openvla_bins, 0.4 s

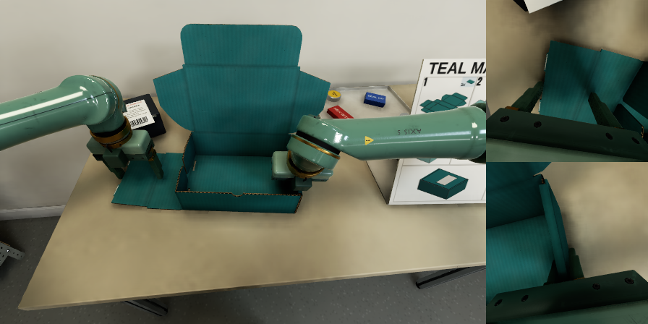R 115 43 535, 1 35 94, 100 3 -2, 9. L -250 27 541, 3 64 77, 100 0 -4, 86. Base. Head 0 50. Camera 455, 0 -64 -77

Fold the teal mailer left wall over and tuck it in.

128 128 128 128 128 128 18 130 122 121 128 128 128 197 128 128 128 128 128
